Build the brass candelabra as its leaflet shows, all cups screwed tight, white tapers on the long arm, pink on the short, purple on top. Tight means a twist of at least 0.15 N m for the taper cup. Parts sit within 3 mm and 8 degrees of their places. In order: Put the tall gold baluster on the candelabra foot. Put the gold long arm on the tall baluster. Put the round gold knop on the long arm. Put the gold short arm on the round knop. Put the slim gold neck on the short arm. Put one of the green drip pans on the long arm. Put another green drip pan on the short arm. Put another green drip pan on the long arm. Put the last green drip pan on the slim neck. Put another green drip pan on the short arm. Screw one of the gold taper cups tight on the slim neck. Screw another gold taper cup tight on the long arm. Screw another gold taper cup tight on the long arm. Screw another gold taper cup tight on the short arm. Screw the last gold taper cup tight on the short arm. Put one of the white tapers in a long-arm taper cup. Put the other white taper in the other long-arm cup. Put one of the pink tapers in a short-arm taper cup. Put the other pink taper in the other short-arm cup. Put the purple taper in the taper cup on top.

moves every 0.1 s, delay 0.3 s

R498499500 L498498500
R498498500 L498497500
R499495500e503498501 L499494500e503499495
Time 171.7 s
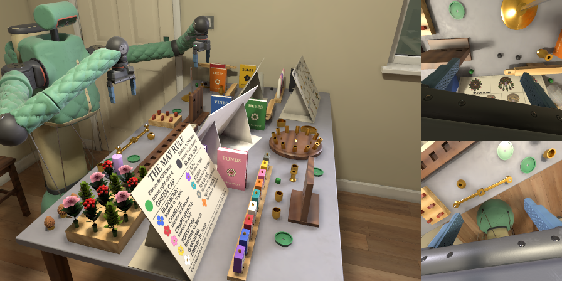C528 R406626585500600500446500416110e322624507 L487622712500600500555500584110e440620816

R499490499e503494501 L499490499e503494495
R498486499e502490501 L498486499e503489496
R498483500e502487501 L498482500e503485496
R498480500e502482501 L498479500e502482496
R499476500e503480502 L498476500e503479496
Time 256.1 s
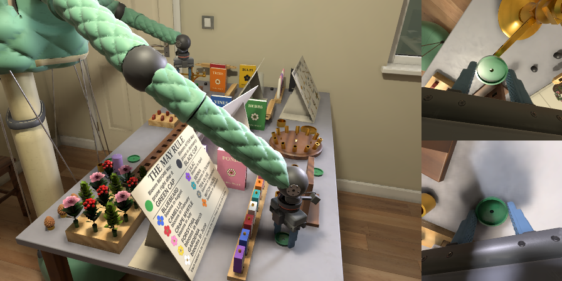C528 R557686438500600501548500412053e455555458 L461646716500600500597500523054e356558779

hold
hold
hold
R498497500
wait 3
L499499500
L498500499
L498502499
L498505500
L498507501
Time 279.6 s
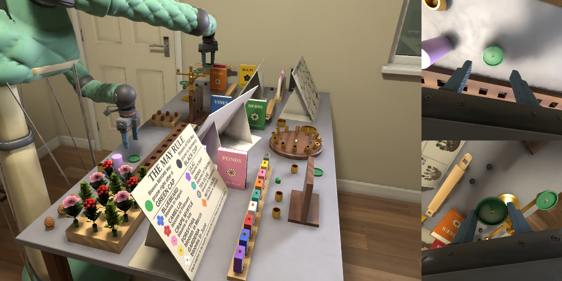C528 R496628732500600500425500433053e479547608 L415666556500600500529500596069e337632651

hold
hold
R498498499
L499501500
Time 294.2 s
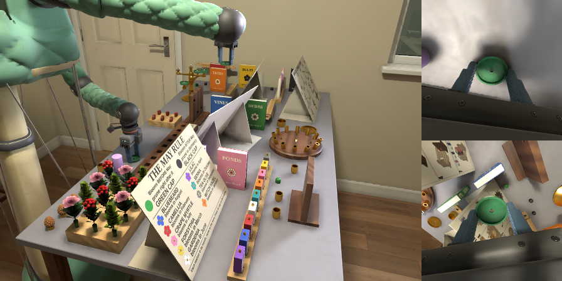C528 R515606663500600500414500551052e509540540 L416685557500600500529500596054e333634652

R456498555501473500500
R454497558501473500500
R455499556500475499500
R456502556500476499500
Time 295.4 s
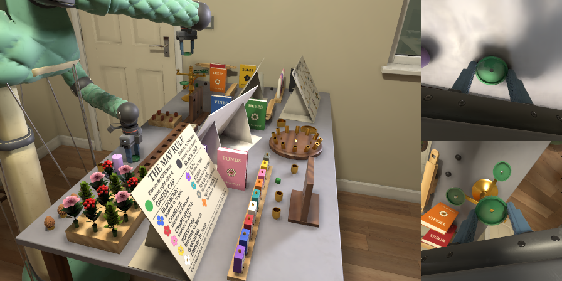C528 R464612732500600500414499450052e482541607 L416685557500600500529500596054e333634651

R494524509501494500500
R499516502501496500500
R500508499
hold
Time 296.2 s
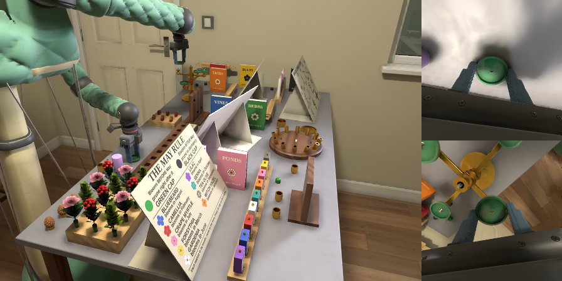C528 R454629747500600500428500431052e465548622 L416685557500600500529500596054e333634651

R500499498
hold
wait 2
R493503505
R488508511
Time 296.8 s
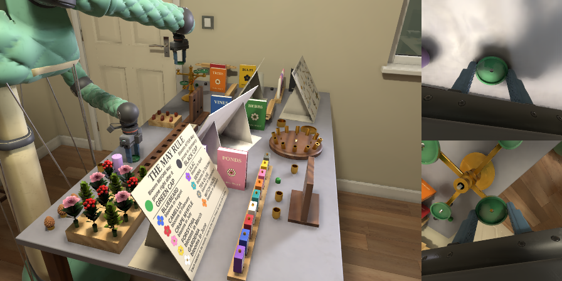C528 R454629747500600500428500431052e465548622 L416685557500600500529500596054e333634651

R487513511
R491513508
R495510503
R498504500500500500500
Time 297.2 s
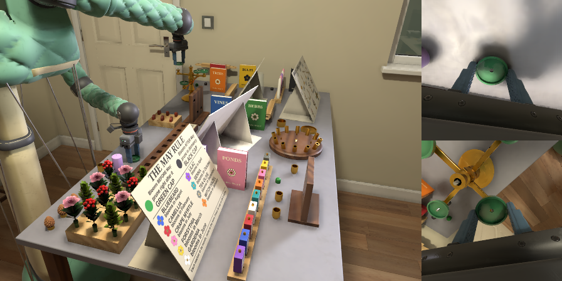C528 R452631749500600500428500431052e462549625 L416685557500600500529500596054e333634651

hold
R500499498
hold
hold
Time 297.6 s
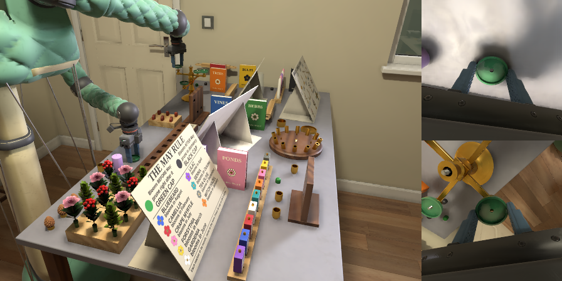C528 R450636751500600500428500431052e457551627 L416685557500600500529500596054e334634651

R500498499
R500499499
R500501498
R500504498
R501505499
R500505499
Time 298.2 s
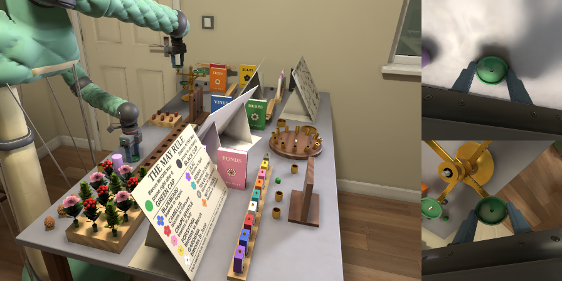C528 R450636751500600500428500431052e457551627 L416685557500600500529500596054e333634651

R500503499
hold
hold
hold
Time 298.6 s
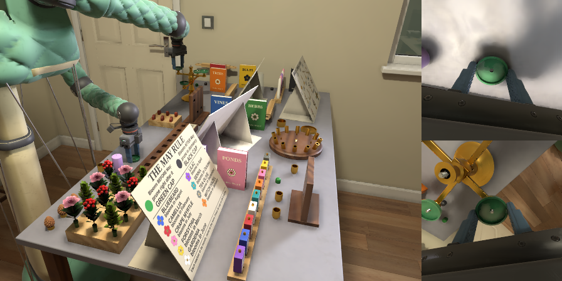C528 R450639751500600500428500431052e456553628 L416685557500600500529500596054e333634651

hold
hold
R500498498
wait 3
R499499497
R499499497500500500516
hold
hold
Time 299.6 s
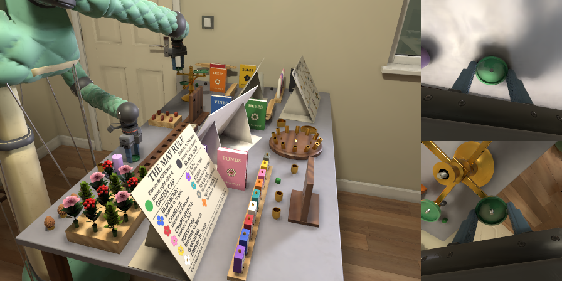C528 R450639751500600500428500431052e456553628 L416685557500600500529500596054e333634651

hold
hold
hold
hold
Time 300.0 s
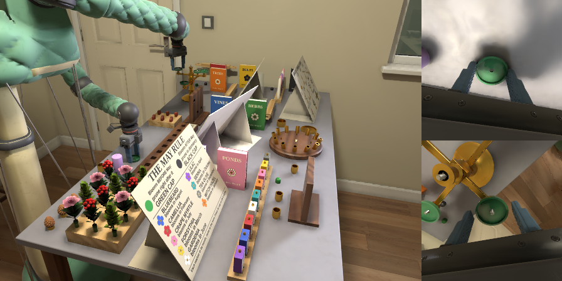C528 R450639751500600500428500431068e457553627 L416685557500600500529500596054e334634651

hold
R498498499
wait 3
R500486498 L500486500
R501473497 L501472501
R505458491500499500500 L502458504500502500500e512492511
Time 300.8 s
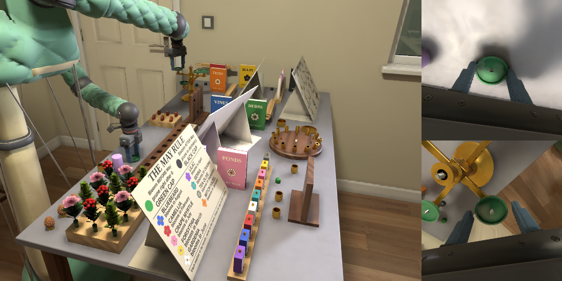C528 R450639751500600500428500431068e456553628 L416685557500600500529500596054e333634651

R508450482500498500500 L503451511500505500500e516488517
R517448470500498500500 L508450526500508500500e517483529
R524452459500497500500 L512454541500511501500
R531461450500497500500 L516461552500513501500
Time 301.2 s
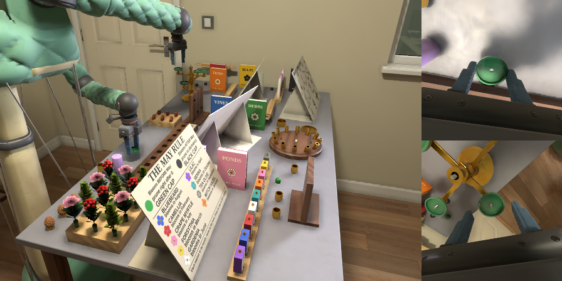C528 R452625748500600500428500430068e465546623 L416670560501600500532500595054e337631655

R532471445499497501500 L517468556501513500500
R535479442499497501500 L516474560501514500500
R536484441499497500500 L515477561500515500500
R535489441499497500500 L515481562500515500500
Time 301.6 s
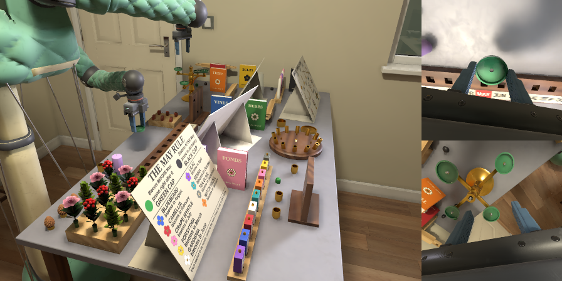C528 R463609729500600501431501427068e485538604 L423654579500600499548500588054e342622672

R534492441499497500500 L515484563500516500500
R535495440499497500500 L516484565500517500500
R535497441500497500500 L516485565500517500500
R535499443500496501500 L516486564501517500500
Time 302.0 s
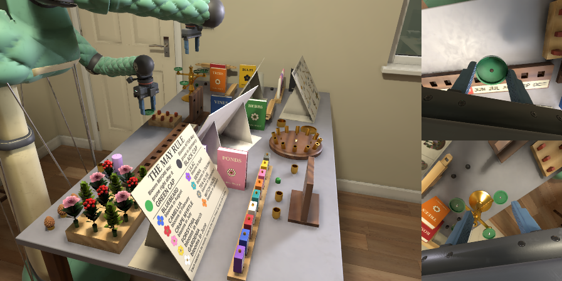C528 R478604705501600500435501424068e500535580 L430646605500600499566500575054e341610692

R535500443499496501476 L517488564501517500500
R536500442499496500500 L518489564500518500500
R535500443499496500500 L517490563500518500500
R536499442499496500500 L517488564500518499500
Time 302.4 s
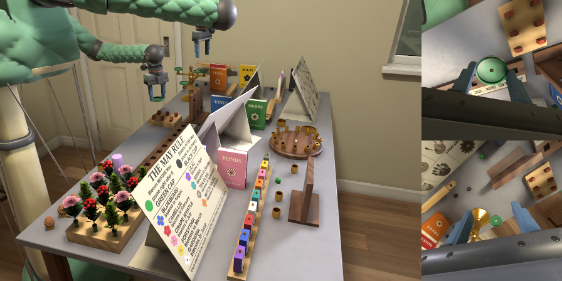C528 R493603681500600501439501421068e508534555 L437640632500600500583500556054e339595709

R535497444499496500500 L516488563500517499500
R536497442500497500500 L516487565500517499500
R534498442500497500500 L517486563500517499500
R535498441500496500500 L517486564501517500500
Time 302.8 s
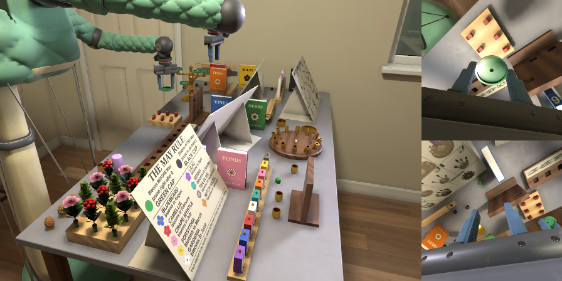C528 R509604657500600500443500418044e512532531 L445636659500600500594500533054e335582721

R536496442500496500500 L517486564501517500500
R538497441499496500500 L517488566500516500500e506474512
R535499444499496500500 L517489564500515499500
R534500445499496500500e493493464 L516488563500514499500
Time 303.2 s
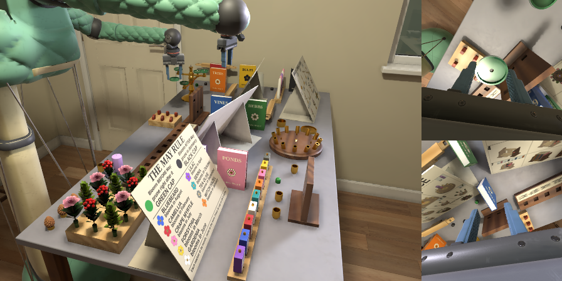C528 R522603636500600501447501415044e512530513 L452632682500600500599500512054e334574727

R534499443500496500500e492492464 L516486566501514499500
R533498443500496500500 L516486562501513500500
R531498443500497499500 L514488556501511500500
R533498442500497499500 L512490548500509499500
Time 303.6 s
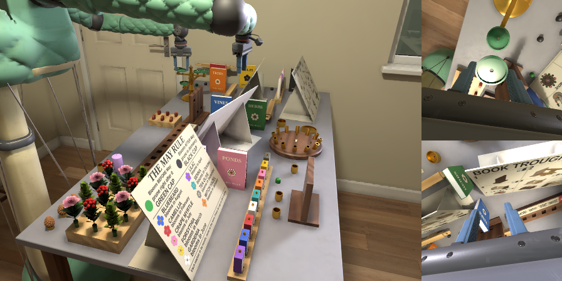C528 R539604609500600500453500412044e507525487 L461627713500600499599500487054e335561732

R533500442500496500500 L509494539500507499500
R533502443499496500500 L506496528501504500500
R534505442499497500500e492495482 L504496521501503500500
R534510444500497500500 L501498511
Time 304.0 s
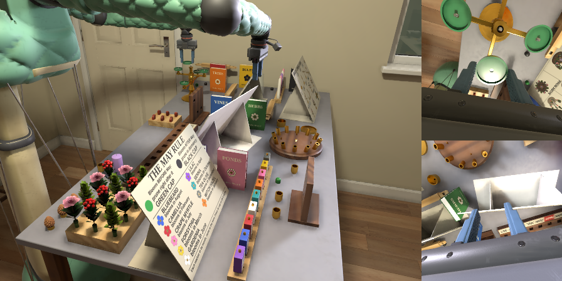C528 R553604585500600501458501409044e501523470 L467623733500600499597500474054e339556733

R533516446500497499500
R532524446500497499500 L498499500
R531529449500496500500
R528536452500497500500
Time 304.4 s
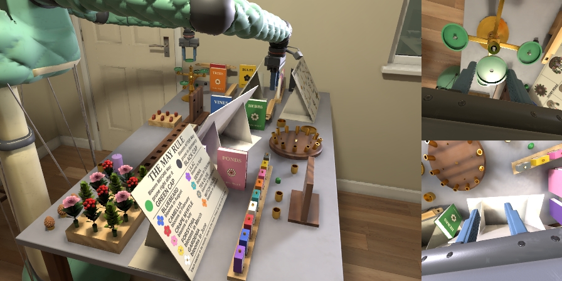C528 R568609561500600500462500407044e496521459 L468623739500600500596500471054e341555733

R523542459500497499500
R520550466499497499500
R517556473499497499500
R511558481500498499500e511524528
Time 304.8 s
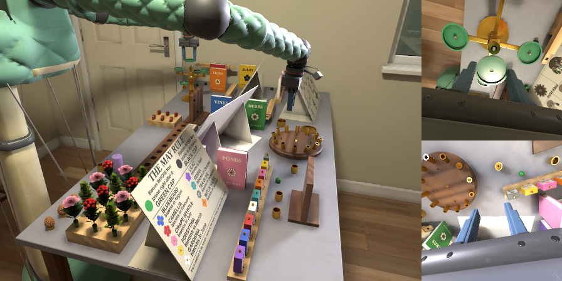C528 R579622543499600501466500406044e494522457 L468623739500600500596500471054e341555733

R506557486500498499500e511526530
R503547493500498499500e510525529
R500540496
R499527499
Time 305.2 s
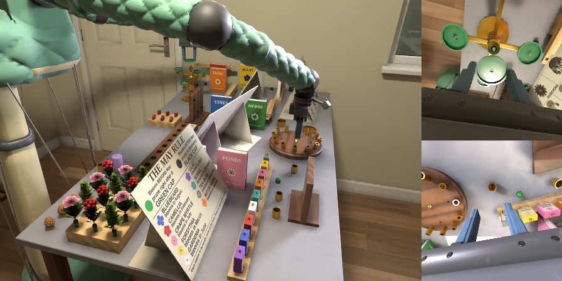C528 R586648532500600500470500405044e496531463 L469623739500600500596500471054e341554733

R498518500
R498509500500499500500
hold
hold
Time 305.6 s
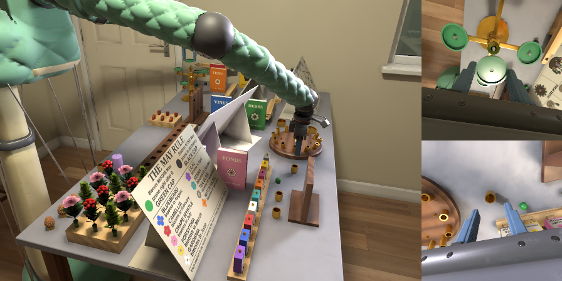C528 R587662531500600500471500404044e498537468 L468623739500600500596500471054e341555733

hold
hold
hold
R498497502
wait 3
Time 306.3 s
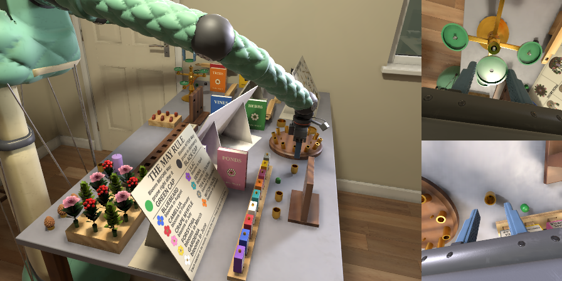C528 R587663531500600500472500404044e498538469 L468623739500600500596500471054e341555733

R499509501
R499521502
R498531502
R499532502 L499500502
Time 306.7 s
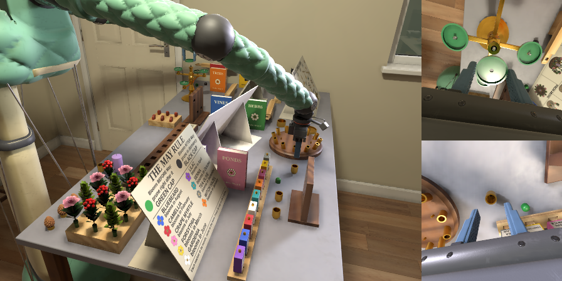C528 R587663531500600500472500404044e498538469 L468623739500600500596500471054e341555733

R498529501 L500504509
R498521501 L502510516
R498513499 L502513515
R498507500 L502513510
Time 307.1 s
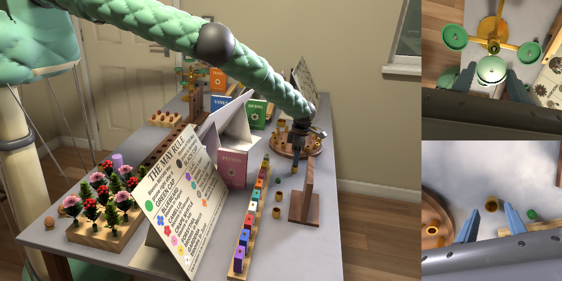C528 R587677532499600500472500404044e499547477 L468623739500600500596500471054e341555733

R498502499 L500509505
L498504502
hold
L498499500
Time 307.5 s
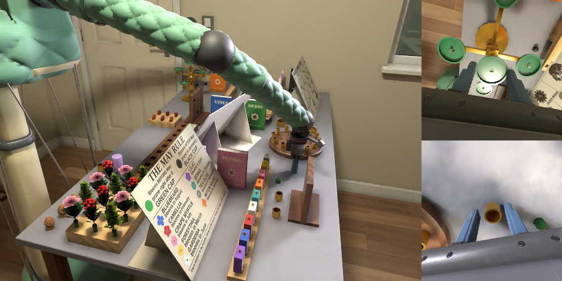C528 R587683532500600500472500404044e499549479 L470629745500600500596500471054e344557731

R499497500500500500473
hold
hold
hold
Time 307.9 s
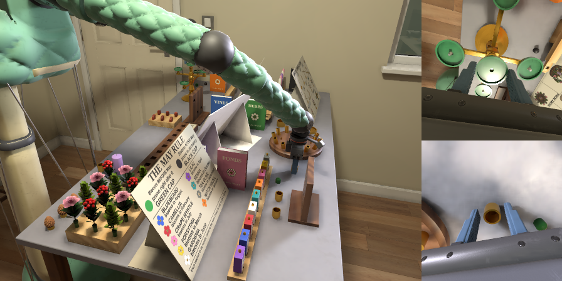C528 R587683532500600500472500404044e499549479 L470630745500600500596500471054e343557731

R498498500
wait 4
L498499501
L498501500
L498503500
L498504500
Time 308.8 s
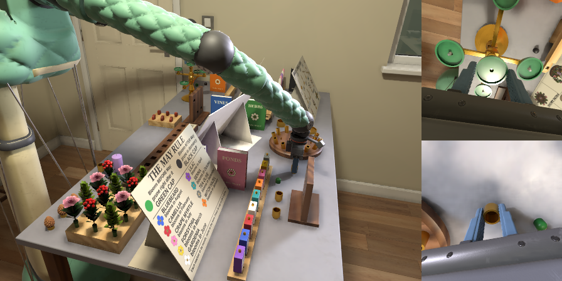C528 R587683532500600500472500404026e499549479 L470630745500600500596500471054e343557731

L498503500
hold
L499499500
hold
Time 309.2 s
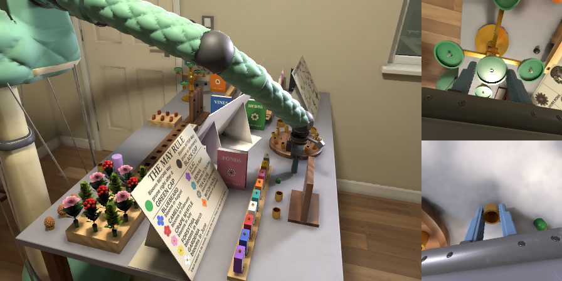C528 R587683532500600500472500404026e499549479 L470631745500600500596500471054e343558731

hold
L498500499e512499495
L498502499500500500515
hold
hold
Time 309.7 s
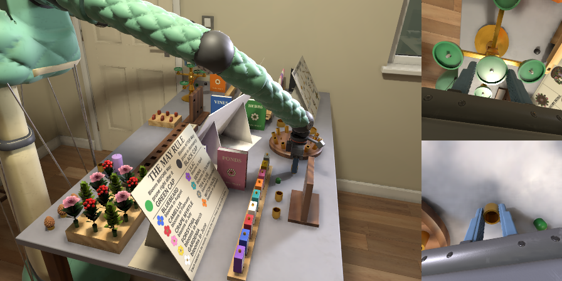C528 R587683532500600500472500404026e499549479 L470632745500600500596500471054e344558731

L499499500
hold
hold
hold
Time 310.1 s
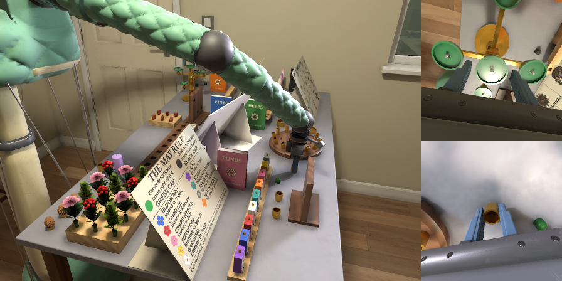C528 R587683532500600500472500404026e499549479 L470633745500600500596500471069e344558731

R498485500 L495487500
R498471500 L490477500
R499453500 L475476498500501499500
R498441501 L459485495499502500500
R497432500 L443496496499503500500
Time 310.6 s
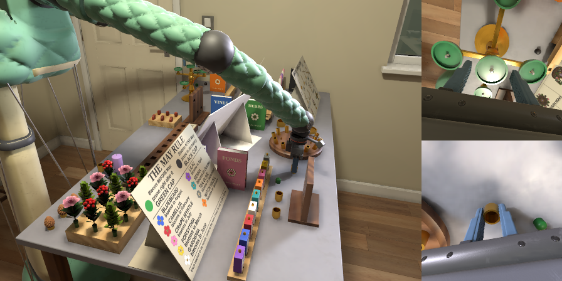C528 R587680532500600500472500404026e499546476 L469630745500600500596500471069e342556732

R496430500500499500500e499473486 L435504495500503500500e450502512
R497428502500497500500 L431513495500503500500
R498428505500494500500 L431518495499504500500
R495431509500492501500 L435519495499504501500
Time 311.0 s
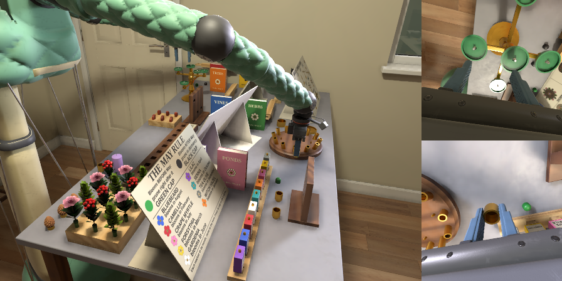C528 R586660532500600500472500404026e497536467 L455625744500600500595500469069e327556737

R492434514500492501500 L440517494499503501500
R488437521500491500500 L447516494499503500500
R484440529500491500500 L455516496
R479447537500490501500 L470513498500501500500
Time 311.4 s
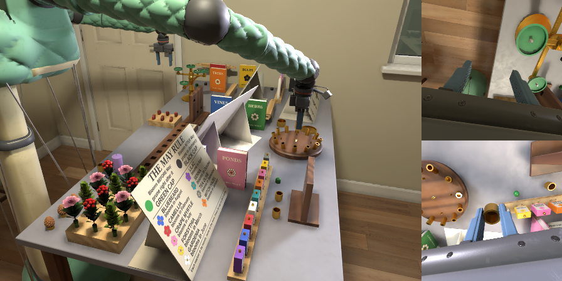C528 R585631534500600500479500402026e494525457 L427632742501600500593499464069e301556741

R476454544500490501500e510494516 L480511499
R473466550500489500500 L491507500e502501500
R470475553500489500500
R467483557500489500500
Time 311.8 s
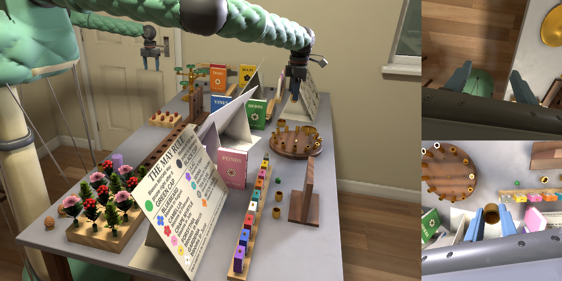C528 R577604548500600500494500400026e494519456 L408639740501600500592499461069e283557740

R466490559500489500500
R466497559500488500500
R465502559500487500500
R465505559500488500500e518509546
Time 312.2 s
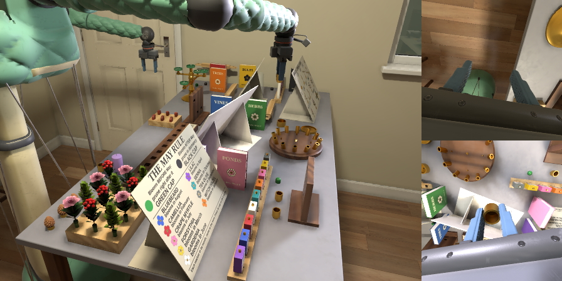C528 R565595571500600500510500401026e499519465 L407640741500600500592500461069e283556741

R465506560500488500500e518508550
R466507560500487500500e517510554
R465508561500487500500e515513556
R466507560501487500500e513513557
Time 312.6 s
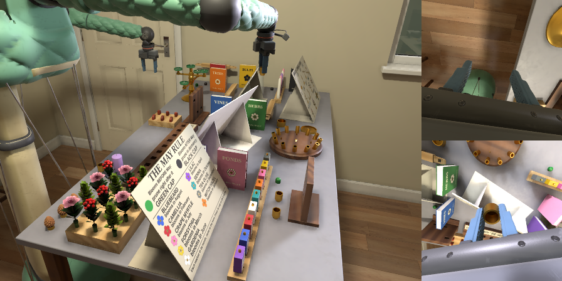C528 R552597595500600500527500404026e505522480 L407640740500600500592500461069e283556741

R466507560501487500500e511512558 L498499499
R466508559500487500500
R466509559500487500500
R466510558500487500500
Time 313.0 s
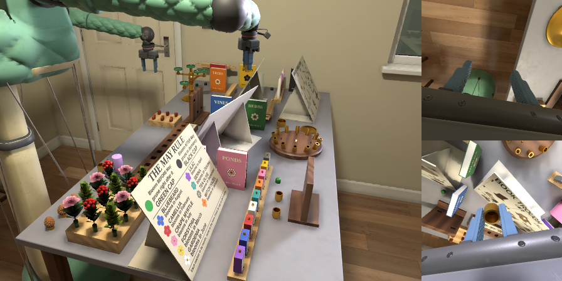C528 R538601621500600500545500411026e510526500 L407640740500600500592500461069e283556741

R467510558501487500500
R467509557501487500500
R468509557500488500500
R469508556500488499500e492510566 L499498499
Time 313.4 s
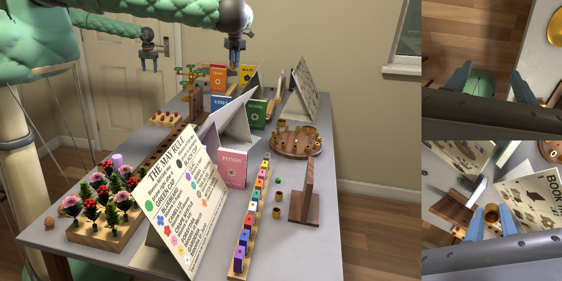C528 R525606646500600500561500421026e512531523 L407640740500600500592500461069e283556741

R468508556501488499500e490507566
R468507556501488500500e486509566
R467506556500488500500
R466507558500488500500
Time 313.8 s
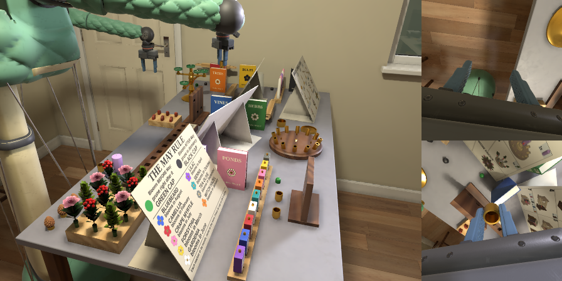C528 R511610670500600499575500433026e510534547 L407640741500600500592500461069e283556741

R466509558501489500500
R466510559501490500500
R467509559501490499500
R469508557501491499500
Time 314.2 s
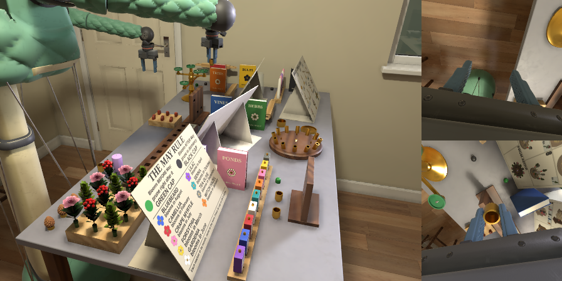C528 R498614695500600499585500447026e503537572 L407640741500600500592499461069e283556741

R468509558501491500500
R470509555501492500500
R473507551501492500500
R477505543501494499500
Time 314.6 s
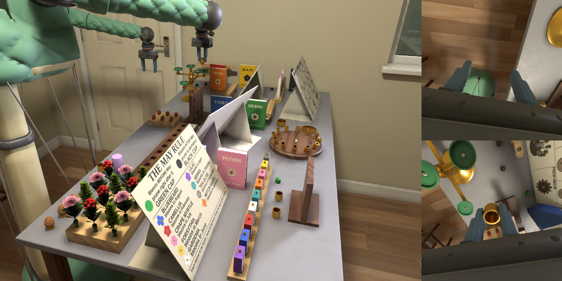C528 R484619720500600499591500459026e489540597 L407640741500600500592499461069e283556741

R481503534501496499500
R486501525501497500500
R491500517501498500500
R496499507
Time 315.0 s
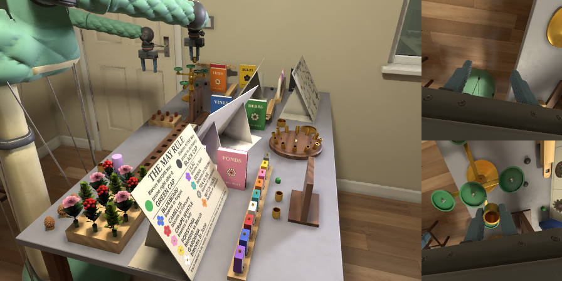C528 R475622739500600499595500468026e477541613 L407641741500600499592499461069e283556741

hold
R501498498500500500500
R500498498
hold
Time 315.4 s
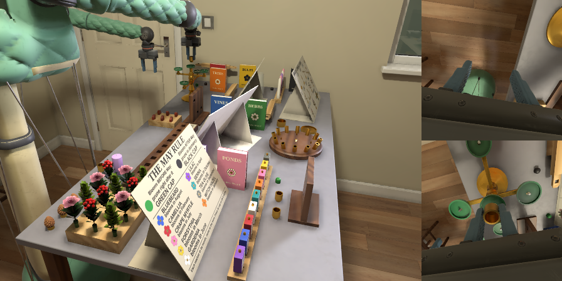C528 R470624748500600500596500471026e469542621 L407640741500600500592499461069e283556741

hold
hold
L500498498
L501498497
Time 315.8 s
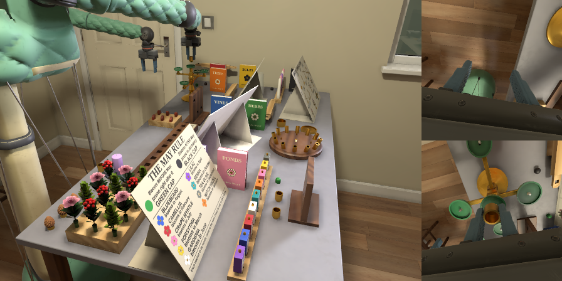C528 R470624748500600500596500471026e468542622 L407640741500600500592499461069e283556741

hold
hold
hold
R499500495
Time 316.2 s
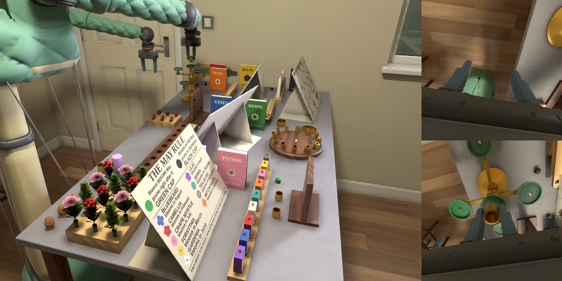C528 R470624748500600500596500471026e468542622 L407640740500600500592499461069e283556741

R498503492
R499505492 L500498498
R499505493
R499504495
R499502497
